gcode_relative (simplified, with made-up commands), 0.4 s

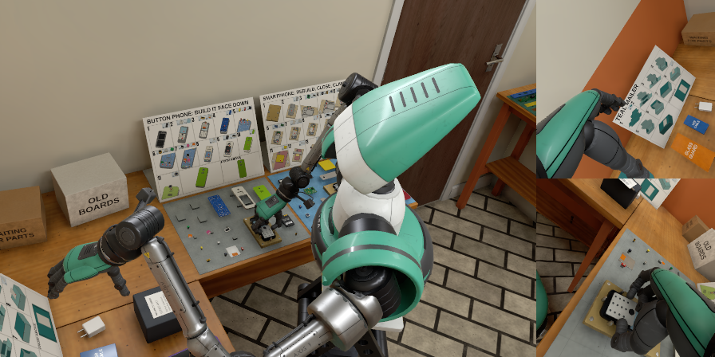R 216 -356 845, 1 4 -100, 84 54 4, 20, tips 17 22 107, 17 70 108, 6 44 67, -10 41 60, -21 40 54. L 530 276 1293, 0 0 -100, -100 0 0, 96, tips 15 12 123, 21 -106 124, 4 -106 125, -13 -107 122, -28 -104 102. Base. Camera 237 854 2098, 0 -76 -64, -99 -8 11

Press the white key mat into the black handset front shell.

T1 G91 G1 X1.0 Y0.2 Z-1.3 A0.0 B0.0 C0.0 S5.3
T1 M100 (thumb) 1.5 -0.5 0.4
